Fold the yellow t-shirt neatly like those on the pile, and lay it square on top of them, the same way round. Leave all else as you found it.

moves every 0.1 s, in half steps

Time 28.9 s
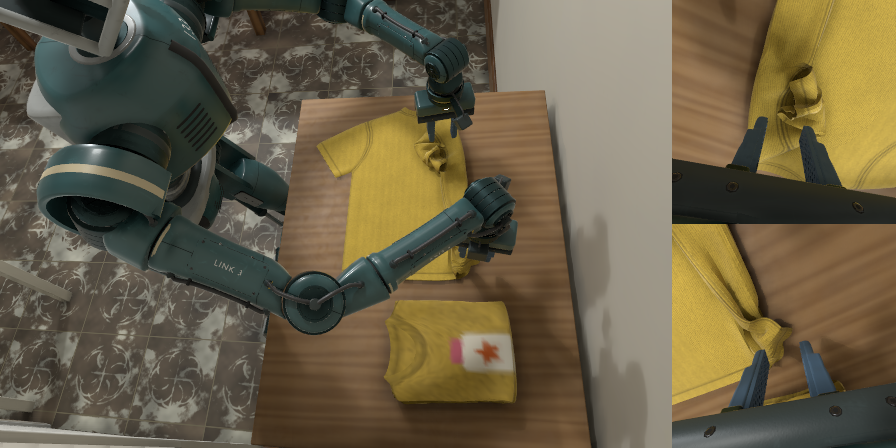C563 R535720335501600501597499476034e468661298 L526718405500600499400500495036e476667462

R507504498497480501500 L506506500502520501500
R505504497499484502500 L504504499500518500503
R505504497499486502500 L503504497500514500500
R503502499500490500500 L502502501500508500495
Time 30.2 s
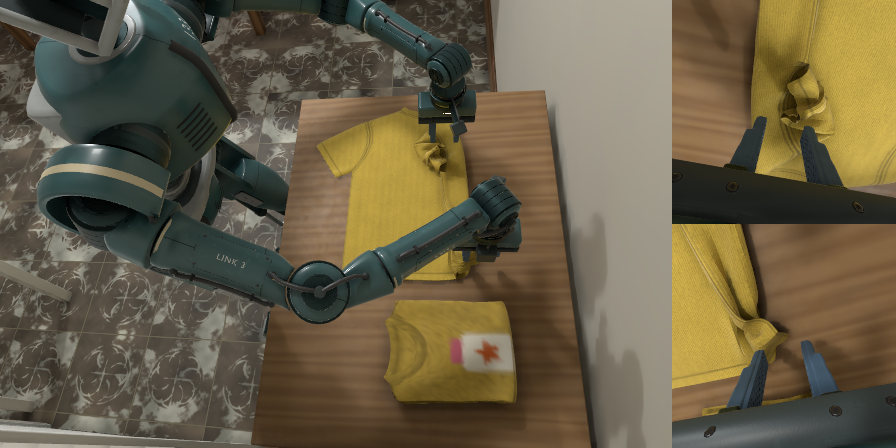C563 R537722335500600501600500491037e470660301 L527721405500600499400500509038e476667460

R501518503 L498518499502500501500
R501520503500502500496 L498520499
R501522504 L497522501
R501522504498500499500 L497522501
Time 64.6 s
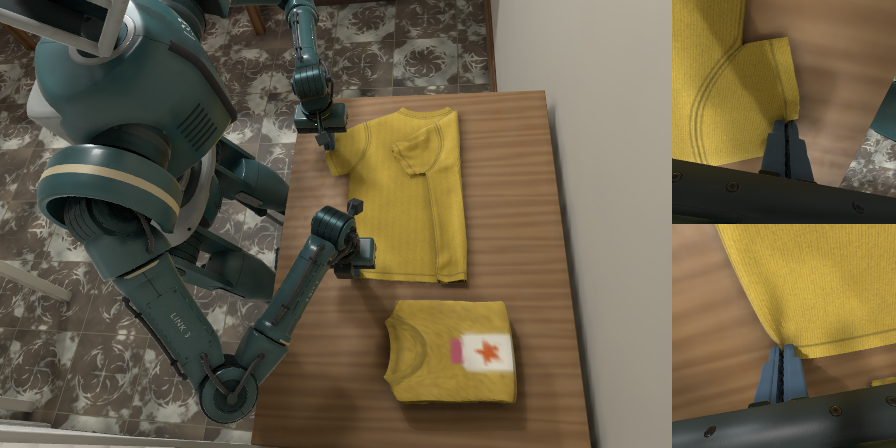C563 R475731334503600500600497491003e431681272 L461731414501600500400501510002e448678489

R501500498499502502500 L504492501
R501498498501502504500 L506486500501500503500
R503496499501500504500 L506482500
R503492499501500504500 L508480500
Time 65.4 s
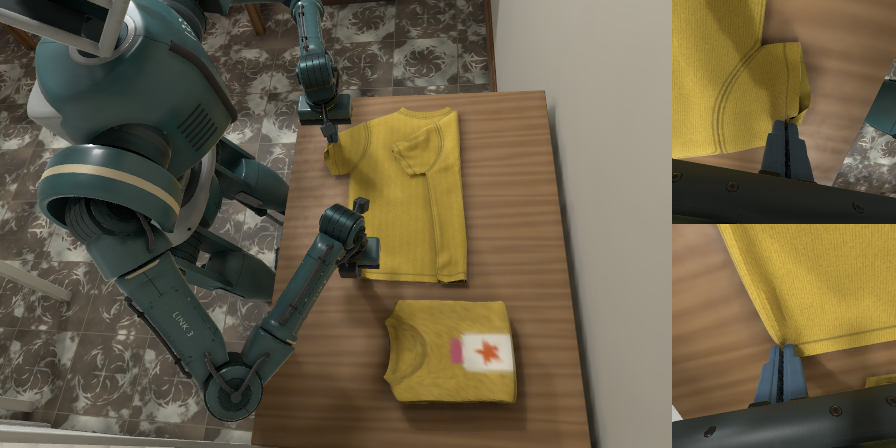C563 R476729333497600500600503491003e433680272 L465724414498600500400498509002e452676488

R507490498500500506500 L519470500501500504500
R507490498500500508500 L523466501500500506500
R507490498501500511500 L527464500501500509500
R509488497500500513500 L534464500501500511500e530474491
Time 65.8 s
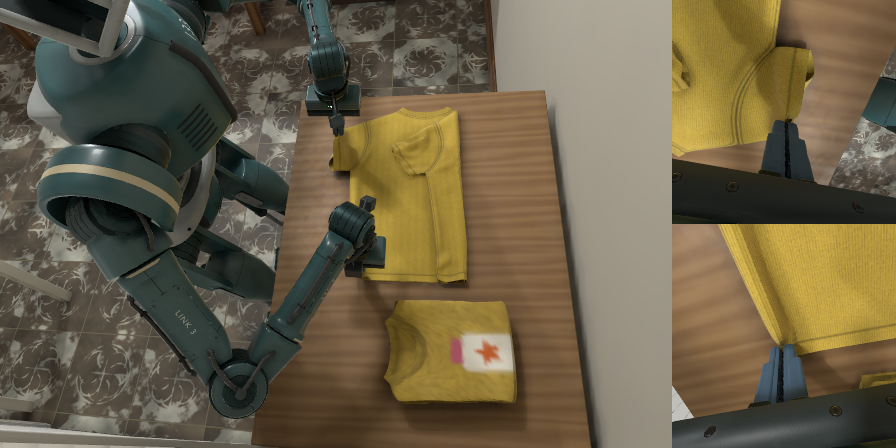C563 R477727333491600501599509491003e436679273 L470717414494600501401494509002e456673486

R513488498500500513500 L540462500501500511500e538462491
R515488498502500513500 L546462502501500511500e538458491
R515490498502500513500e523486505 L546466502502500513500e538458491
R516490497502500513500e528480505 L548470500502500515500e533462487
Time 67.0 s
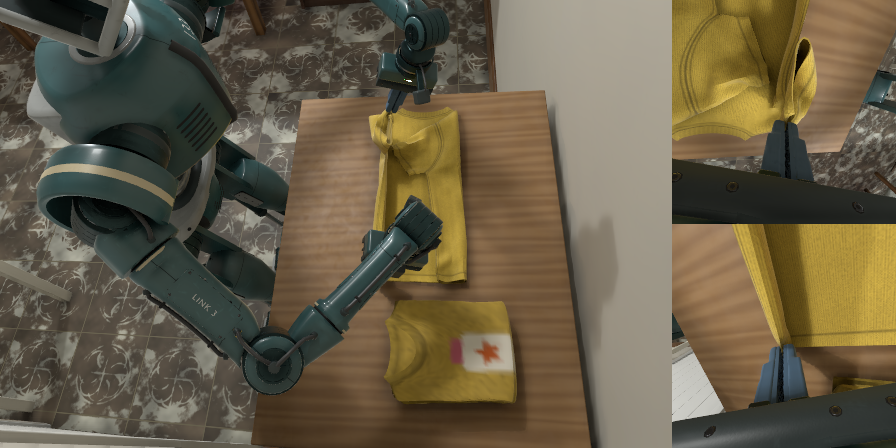C563 R487722332462592503592538491002e452671280 L501704415465594503407465509002e476652475

R519504500501500509500e522488515 L549522499501500509500
R517506499501500509500e520488515 L544524499501500509500
R515506498501500509500e519488514 L540522498502500507500
R513506500500500508500e517488514 L537522497501500504500
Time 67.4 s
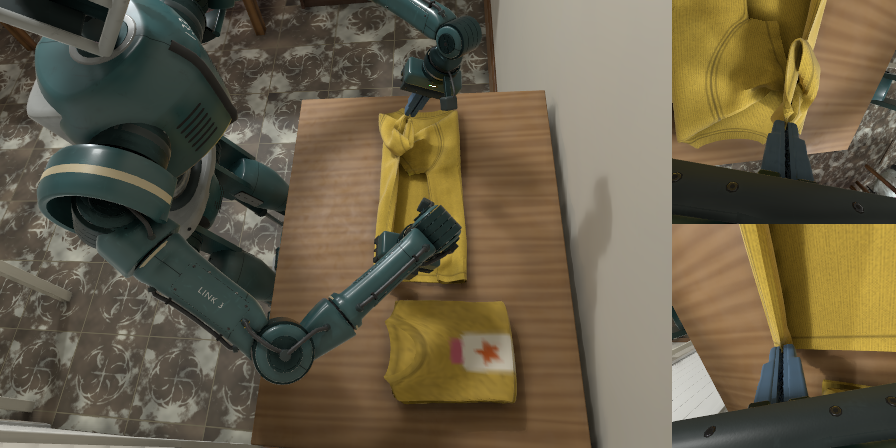C563 R491723331456590504589545492002e456669283 L510709415458591504410458508002e480653466

R511506499500500506500e515492513 L535524496501500504500
R511506499501500504500e513490511 L531526495
R509506499501500504500e514490509 L527526494501500503500
R509506499501500504500e513490511 L525524495
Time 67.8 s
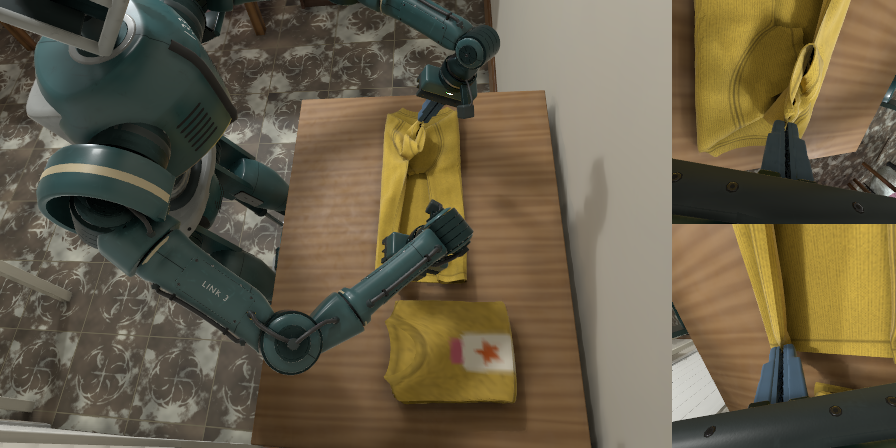C563 R493725331452588504587548492002e459667286 L516714414456590504411456508002e482654458

R509508499501500504500e512492510 L524524497499500502500
R506506500501500504500e511496512 L522524496499500502500
R504508499499500504500e507500511 L518524497
R504506499499500504500 L516520497502500501500
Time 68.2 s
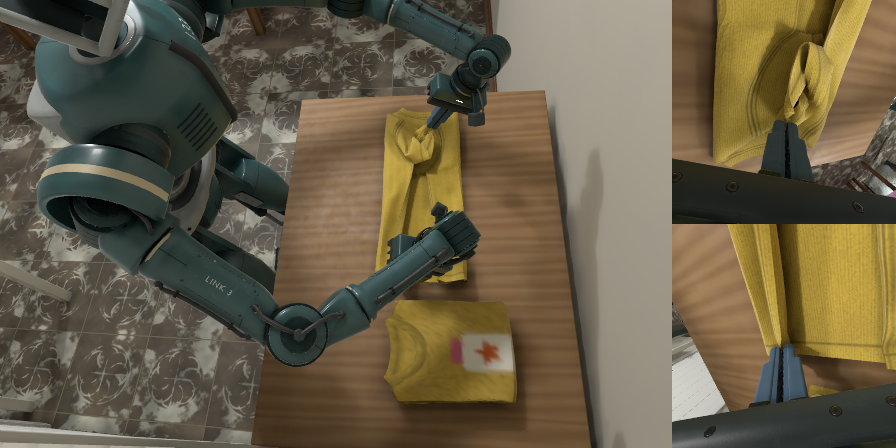C563 R495726331449586505586551492002e461666288 L521719413454589504412454508002e483655450

R504506499 L515520498
R504504499501500503500 L511520497499500502500
R502504501501500503500 L509516499499500502500
L504510499
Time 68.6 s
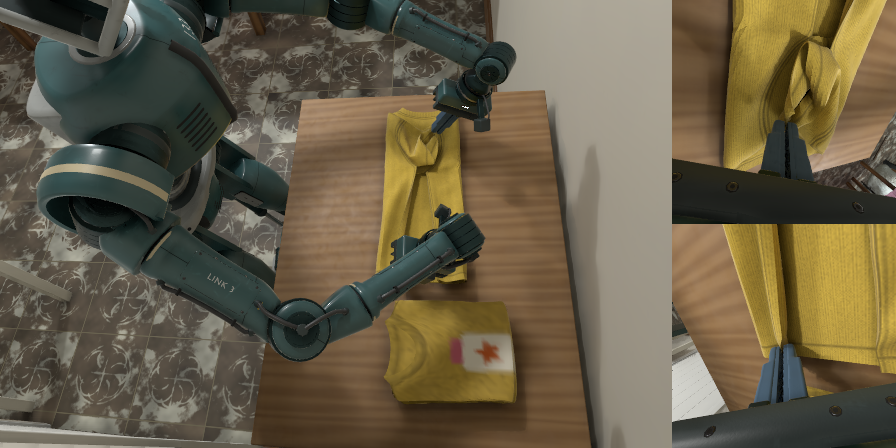C563 R495727331447585505584553492002e462666289 L523722413453588504412453508002e484656443

R500502500
L500500500
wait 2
L503502497501500498500
L508504494
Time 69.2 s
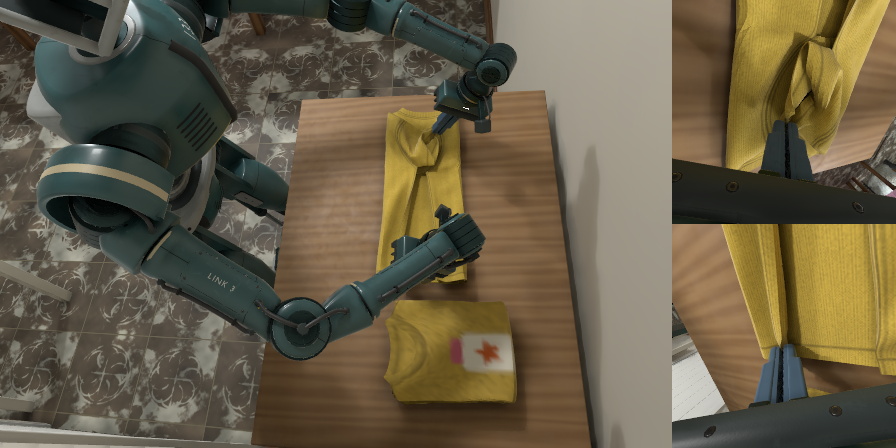C563 R495727331447585505584553492002e462666290 L524723413454589504412453508002e484656443

L511504493499500496500
L511504493499500496500
L513506492500500494500
L514508490500502494500
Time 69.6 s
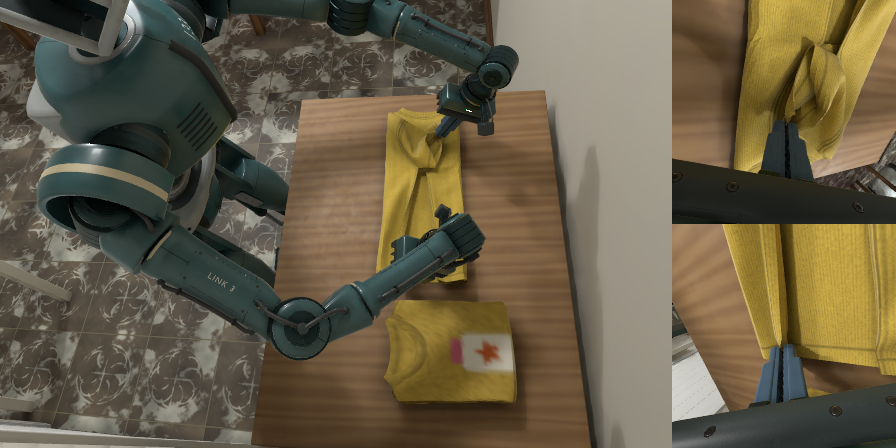C563 R495727331447585505584553492002e462666290 L526724411456590504410456508002e484656439

L511506491499502496500
L508504494499500497500
hold
hold
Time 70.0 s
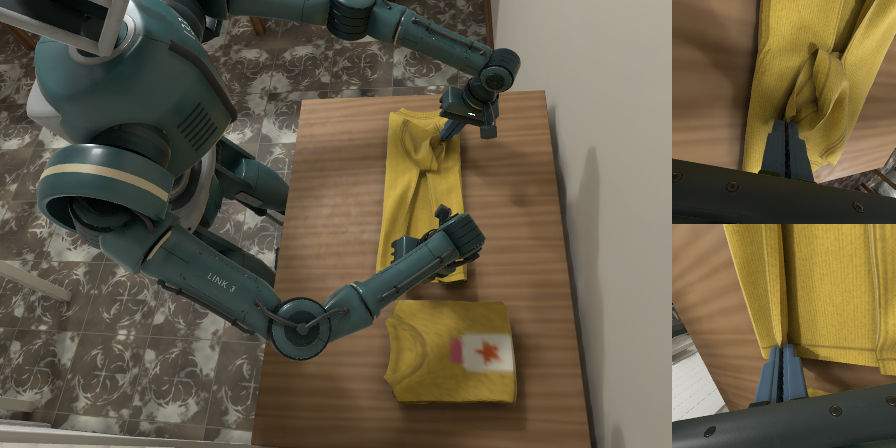C563 R495727331447585505584553492002e462666290 L528725410459591504409458509002e484656437

hold
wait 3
L500496500501500498500
R500498500 L497490501
R499496502501500498500 L496484501
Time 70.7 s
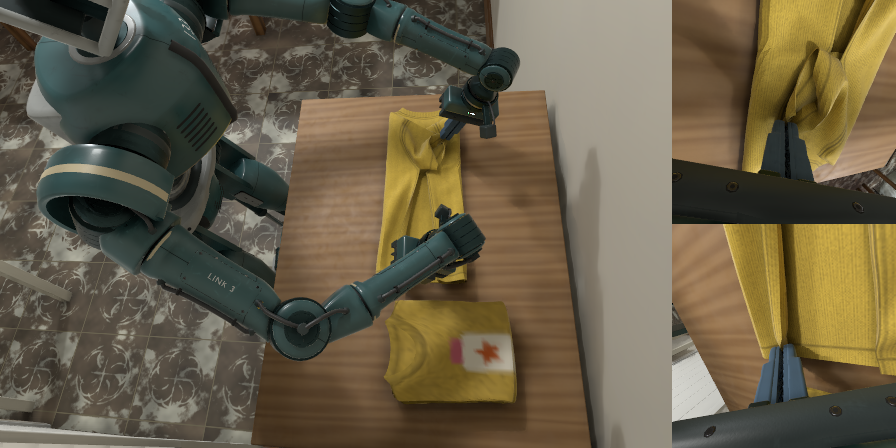C563 R495727331447585505584553492002e462666290 L528724410459591504409459508002e484656439

R497496501 L494484500
R498496499499500497500 L492484500
R498496499499500497500 L492484500499500497500
R497496501 L489482501
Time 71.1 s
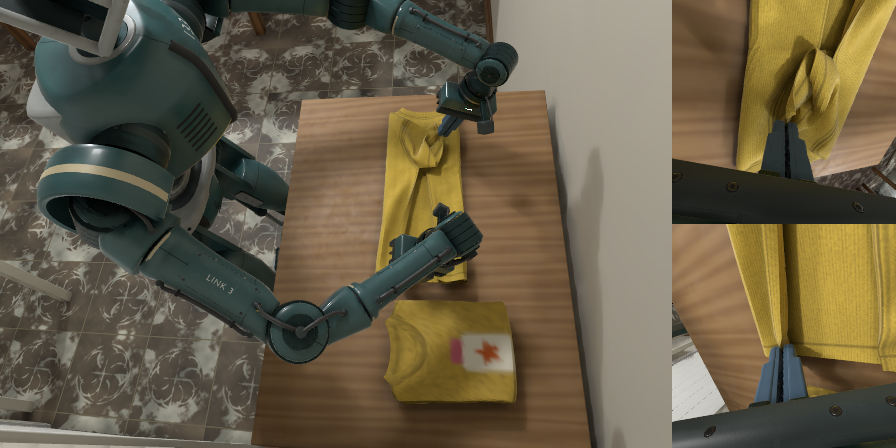C563 R495726331449586504585551492002e461666288 L526721410460592504409460509002e484655444

R496496501501500498500 L487480500
R496496501501500496500 L483478501500500500500
R496494499499500496500 L480478502501500498500
R494494500499500496500 L479478502
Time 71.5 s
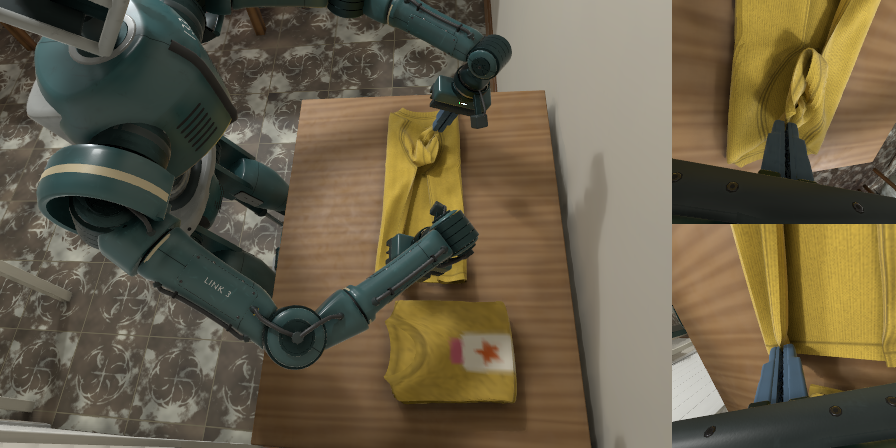C563 R494725331451587505587549492002e460666287 L523716410462592504408462509002e484654451

R494494500 L479478502
R494494500499500496500 L475478500499500497500
R493494502499500496500 L472476504499500496500
R491494503500500494500 L465474504499500496500e490488545
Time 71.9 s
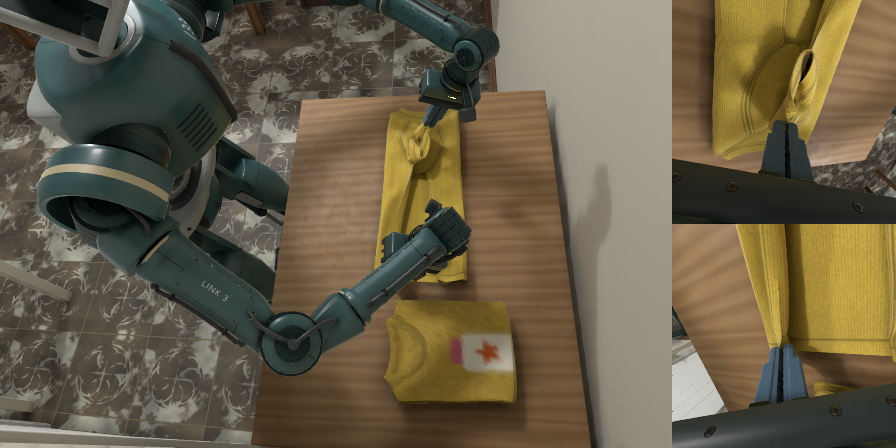C563 R493724331454589504588546492002e459665284 L518712410464593504407464509002e482654459

R489494503500500492500 L459474504499498496500
R485492500500500492500 L449472503499500496500
R483492501499500491500 L444472505500500494500
R483494501499500491500 L441474507500500494500
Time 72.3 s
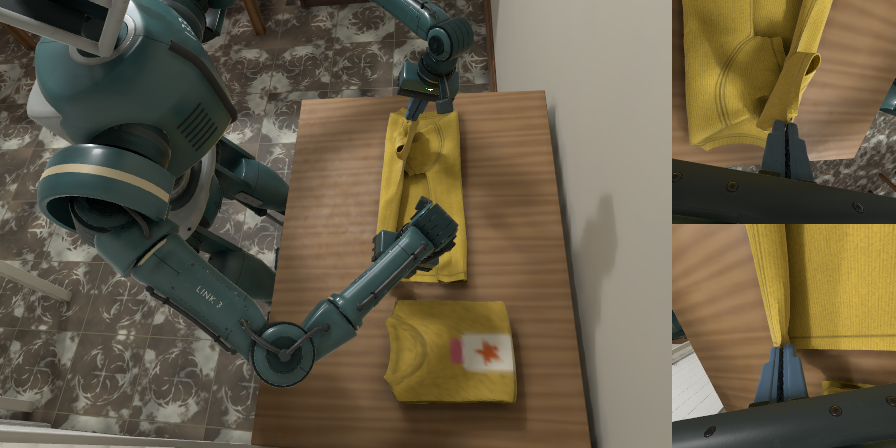C563 R490723332459591504591541492002e456665280 L508706411468595503406468509002e479652469

R483494501499500489500 L437480506500500494500
R483496501500500492500 L440488504499500496500
R482498503500500492500 L440496504499500496500
R480502502499500491500 L439506506499500496500
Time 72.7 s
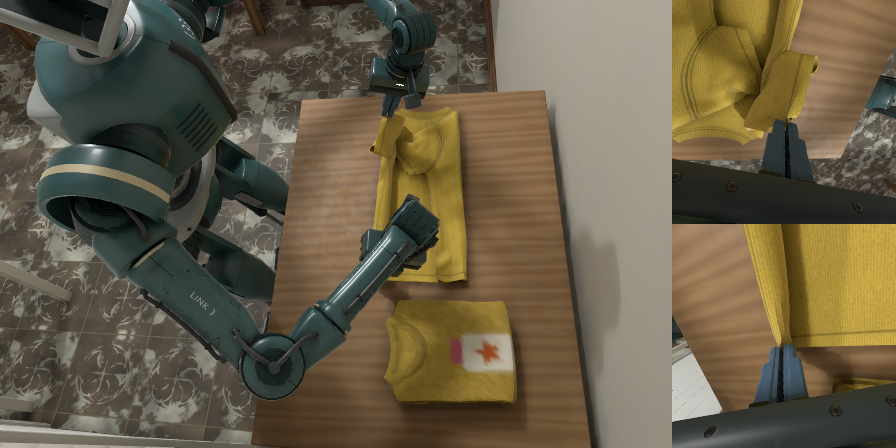C563 R486722332465594504593535492002e453665277 L495703412473596503404473509002e475652477

R478504504499500491500 L436516505499500496500
R476506503500500492500 L436524505499500496500
R479506502500500492500 L439528506499500496500
R483506501499500491500 L450526505499500496500
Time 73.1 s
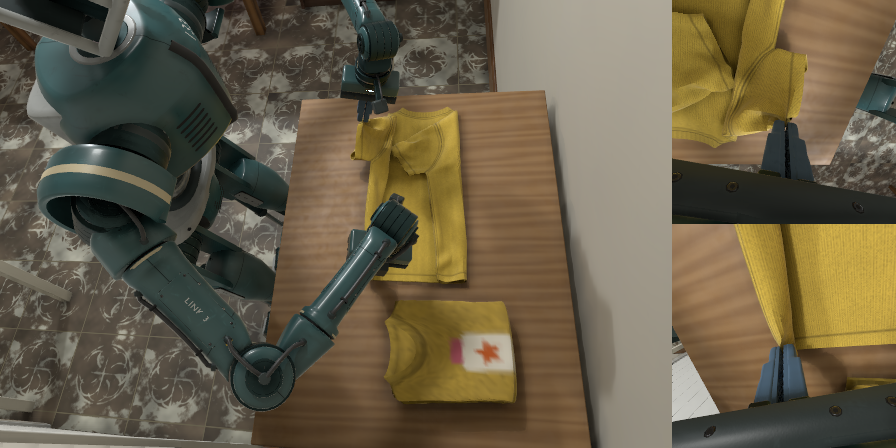C563 R482723333472596503596528492002e449665273 L482707414477597502403477509002e470655483

R489506501498500493500 L468520502499500496500
R496502501501500498500 L491510501500500500500e498494506
R504498499501500504500 L512500502500500506500e505492497
R511496497500500508500 L535494503501500509500
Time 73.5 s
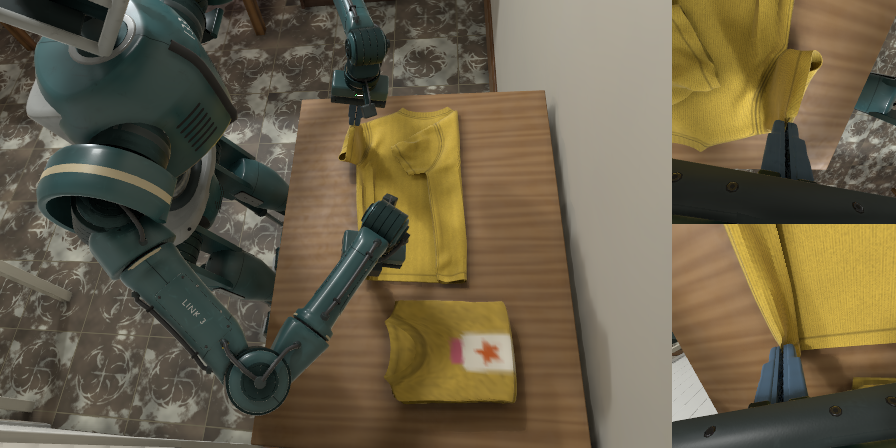C563 R481723333473596503596527491002e448665273 L479710414477597502403477509002e469655485

R517494499501500509500 L549492503501500509500
R519494500501500509500 L558490503500500508500
R520494498501500509500 L558492503500500508500
R520498498500500508500 L554496502501500509500
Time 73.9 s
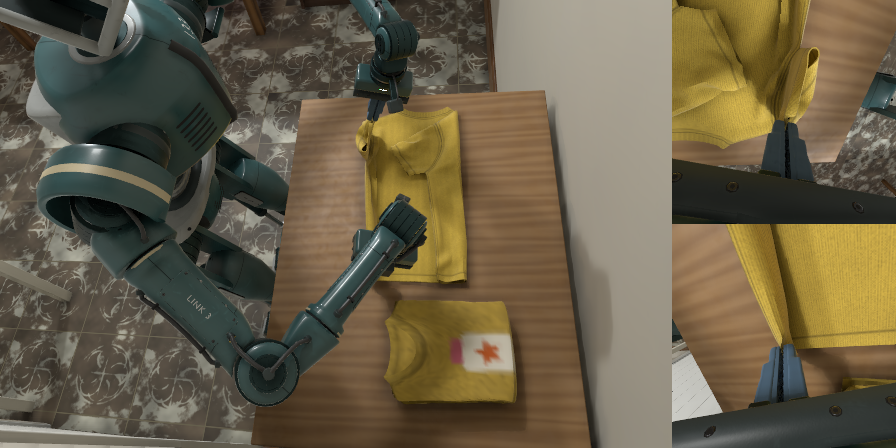C563 R484722332467594503594533492002e451665275 L490708415470596502405470509002e472654480

R518500497499500510500 L552502502501500509500
R517502499501500511500 L549508503501500509500
R517504499501500509500 L547514502501500509500
R518504497501500509500 L546518502501500509500
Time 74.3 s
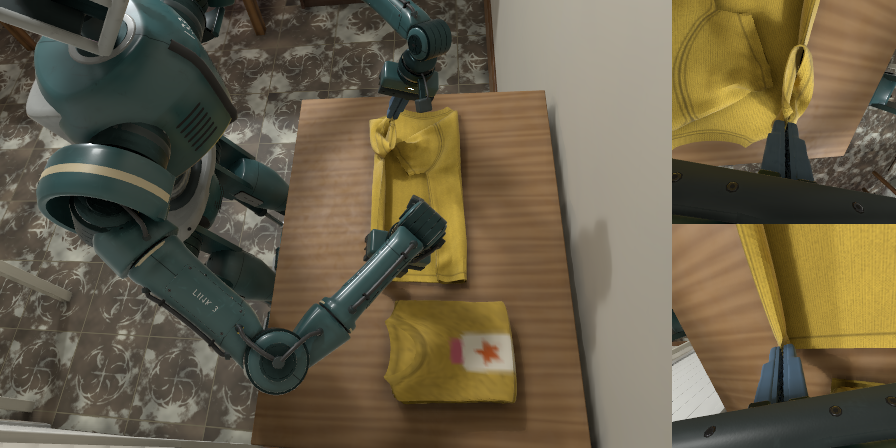C563 R488722332460592504591540492002e455665279 L501709415464593503407463508002e476654474

R518506497501500509500 L542520499501500509500
R515506498500500508500 L537520497500500508500
R513506500500500508500 L533520496500500506500
R511506499500500506500 L528518496501500504500
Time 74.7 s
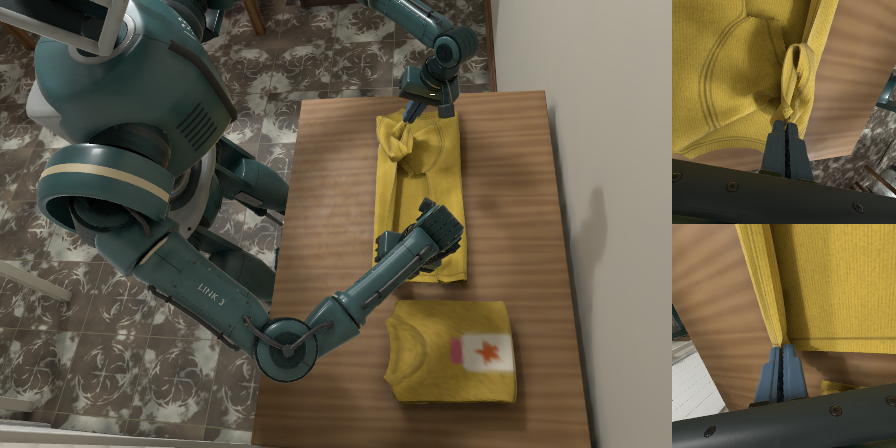C563 R491724332455589504589546492002e458665283 L509714415458591504410457508002e479655466

R511506499501500504500 L526516496
R509506499501500504500 L525516495499500502500
R508506500501500504500 L522518496
R506506500499500504500 L520518498501500503500
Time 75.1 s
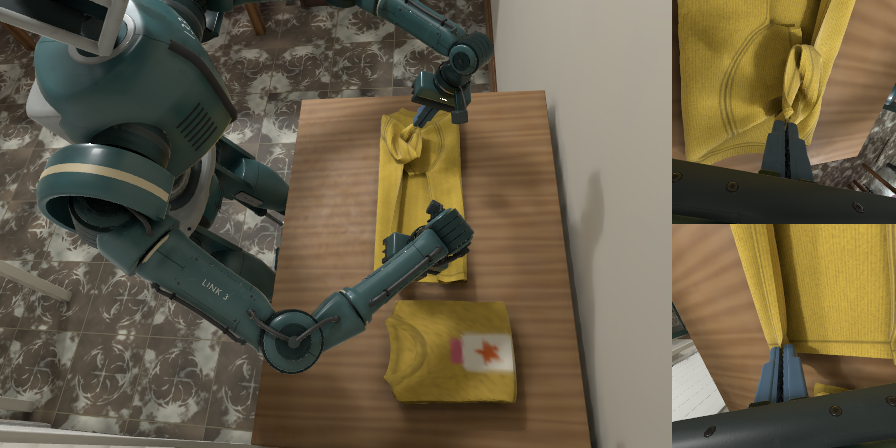C563 R493725331451587505587549492002e459666286 L514717414456590504411456508002e481656460

R506506500499500504500 L518516497
R506506500501500504500 L516516497
R506506500501500504500 L513516498499500502500
R504506499 L511514499
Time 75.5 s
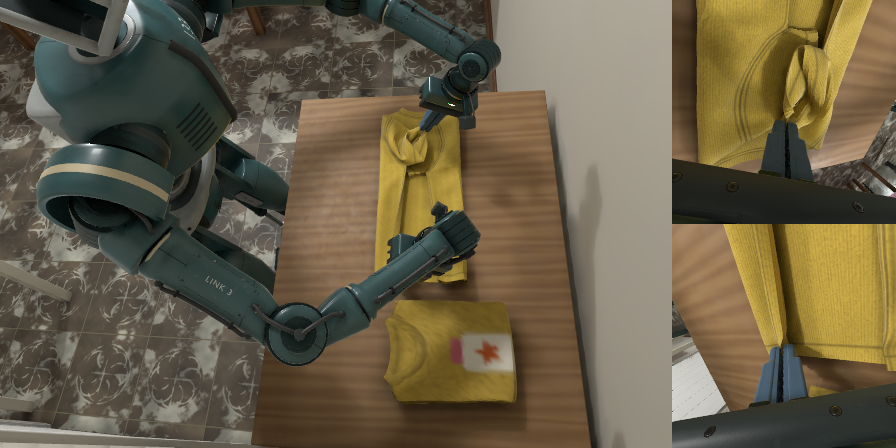C563 R494726331449586505585551492002e461666288 L517720413454589504411454508002e482657454

R503506499499500502500 L509512499
R503506499501500503500 L507512498502500501500
R503504499501500503500 L507510498
R502502501 L504506499
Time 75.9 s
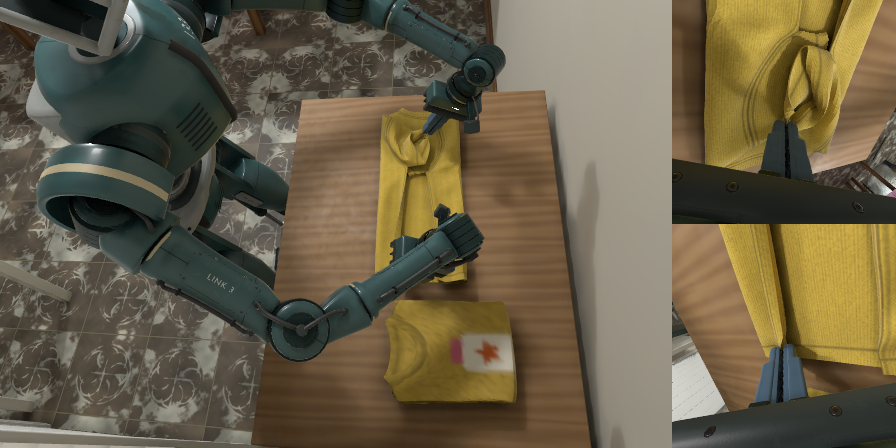C563 R495727331447585505585553492002e461666289 L519723413453588505412453508002e482658450

hold
hold
hold
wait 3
L503502497
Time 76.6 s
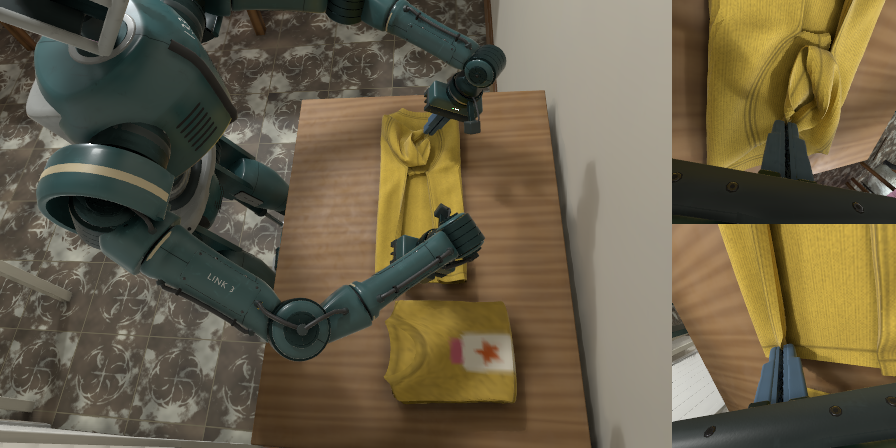C563 R495727331447585505585553492002e461666290 L519723413454588505412453507002e482658450

L506504495
R502502501 L508504494
L508504496498500499500
L508504496
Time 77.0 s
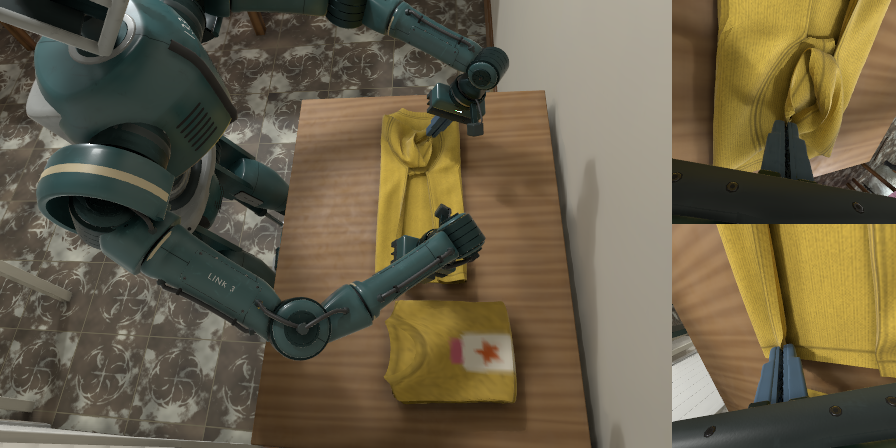C563 R495728331447585505584553492002e462667290 L520724412454589504412454508002e483658447

R501500498 L508506496
R503500499499500497500 L508504494500502500500
R503502499499500497515 L506502495501502498506
R502500501499500497505 L503500497
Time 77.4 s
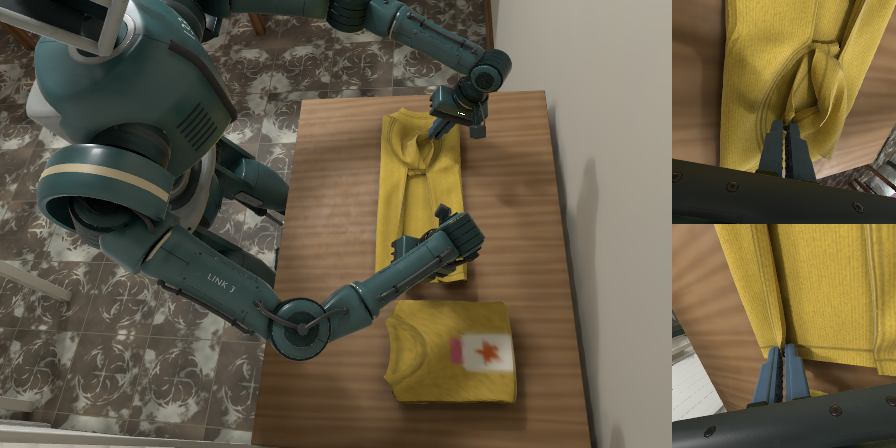C563 R496728331448586505585552492009e461666290 L522725411454589504412454509006e483658444

R502500501501500498508 L503500499499500497508
R503500499501500498500 L503500499499500497500
R503500499499500497511 L503500499499500496507
R502500501499500496500 L503500499
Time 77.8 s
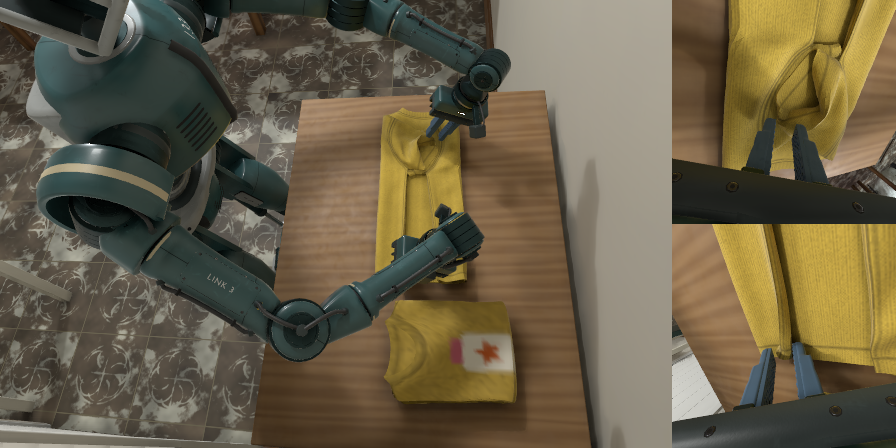C563 R496728331450586504586550492020e461666289 L522725411456590504411456509020e483658445

R504500501500500494500 L504500499499500496500
R506502500499500489500 L507502498499500489500
R509502499498500485500 L511502499498498485500
R511502497499500483500 L513504498499500483500
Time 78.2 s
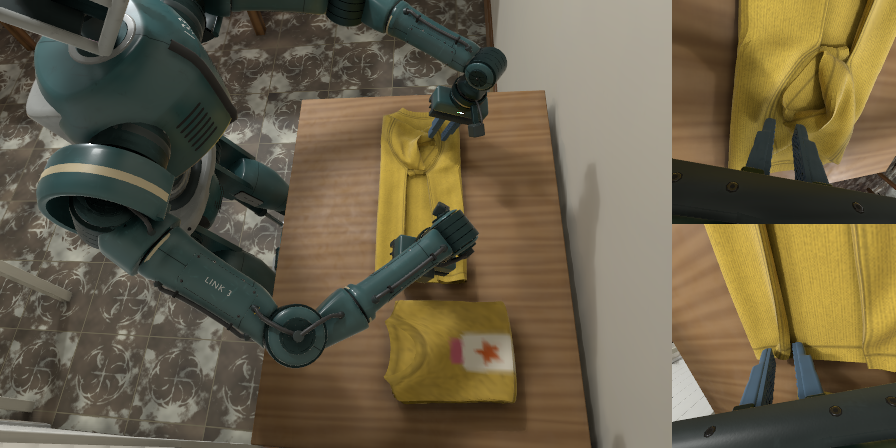C563 R498728331458590504590543491020e460666287 L524725411464593503407463509020e483658449

R513504498499500483504e493492481 L516504497500500481505e499492523
R515504498500500481500 L518504495500500481500
R517502499498500480500 L522502496498500480500
R519500500497500482497 L522502496497500482500
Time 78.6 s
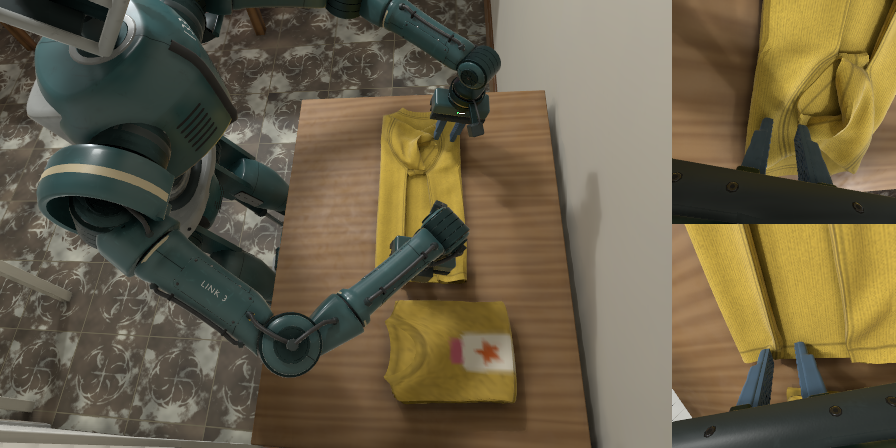C563 R501729331470595502595530491024e459665284 L528726410477597502403477509025e482657453

R521502498499500483500 L523502495497500482500
R524502497499500483500 L526502496497500482500
R524500497499500483500 L527500494497500482500
R523500499498500485500 L525500495499500483503
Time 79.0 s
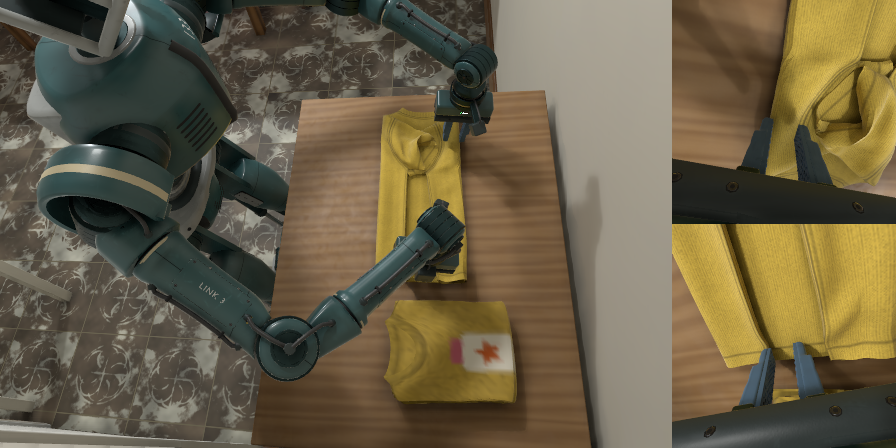C563 R506729330482598502598518491021e458664283 L533726409489599500401489510025e482657455

R521500498498500485504 L520500496499500483500
R516498503500500487500 L513498500498500485500
R511494504500500487505 L506494502500500487500
R510488507499500489500 L503488503499500489500
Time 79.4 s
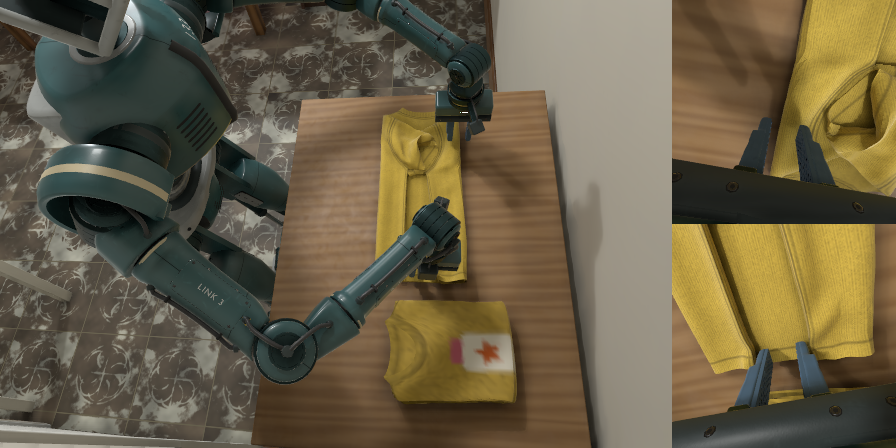C563 R509728331491600501599509491027e458664282 L536725408499600500400499510028e481656458

R509480511499500489500 L503482503499500491500
R508474515499500491500 L502476507499500491500
R507472517499500491500 L502474507500500492504
R509470519500500492500 L502472507500500494500
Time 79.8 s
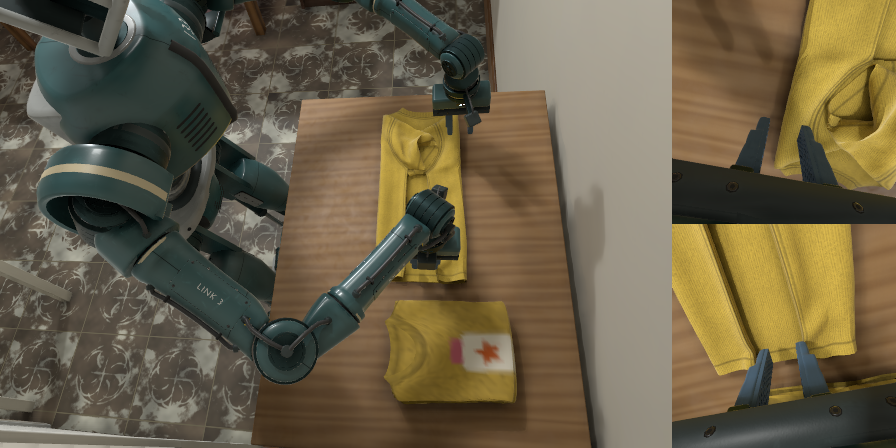C563 R511723334498600500600502491027e458663281 L536720410506600500401506510032e481655462

R509468519500500492504 L502470507500500494500
R507468517498500493500 L500470508500500494500
R507468519498500493500 L500470508500500494500
R505470516500500494500 L500472506499500496500
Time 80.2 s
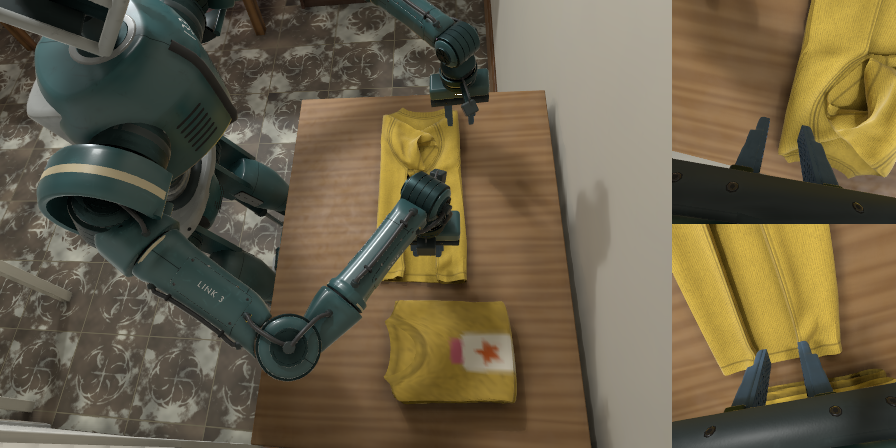C563 R512716338503600499600497491031e460661282 L536714411510599499401510510032e480652466

R505472516502500494500 L501474504499500496500e500482513
R504474514499500496500 L501476504499500496500
R502478513499500496500 L500480506499500496500
R501486509499500497504 L501488504
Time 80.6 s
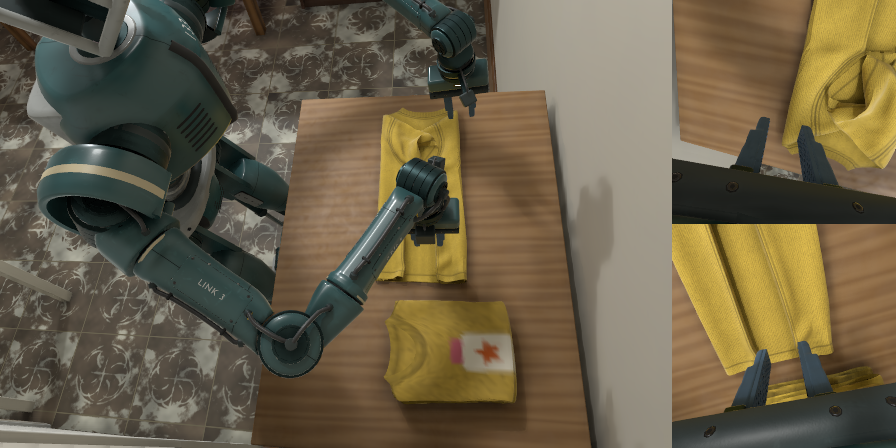C563 R513711340507600499599493491031e461659283 L536710412513599499401513510032e480649469

hold
hold
R500502500502500501497
hold
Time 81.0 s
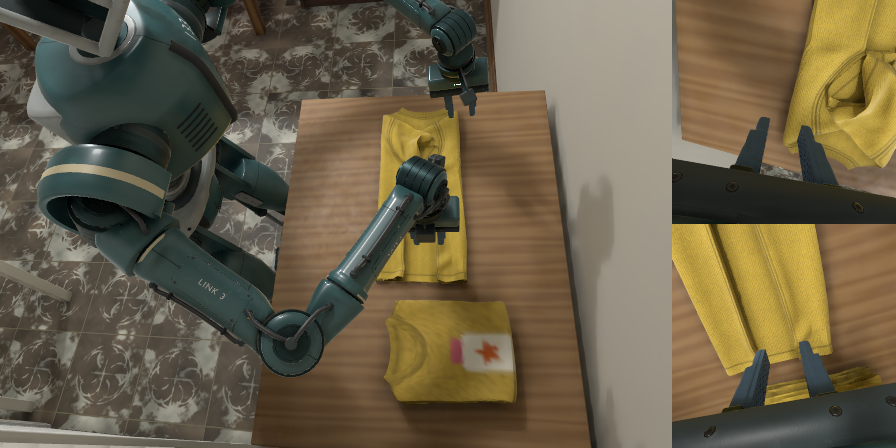C563 R513711341506600500599494491032e461659283 L536709412513599499401513510032e480649469

R500500500500500500500
hold
R500500500
hold
L498502499
L495506496499496502500
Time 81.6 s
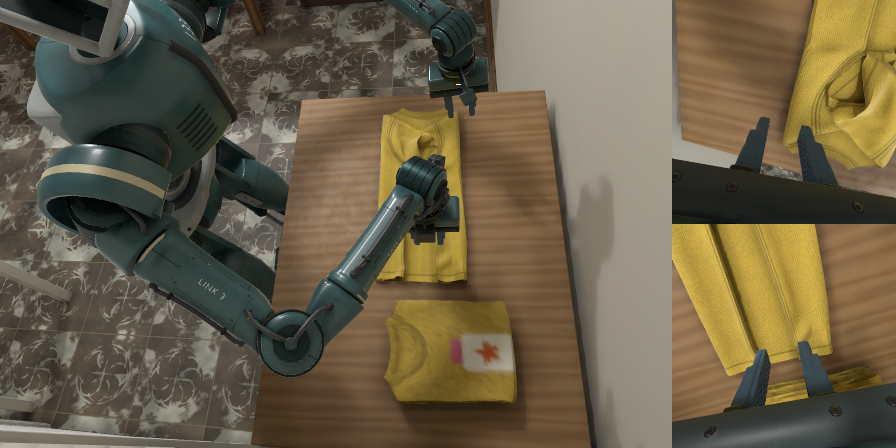C563 R513711341507600500599493491032e461659283 L536709412513599499401513510032e480649469

L489512494499490504503
L483516493500486506500
L478518489500484506500
L474522488500482506495
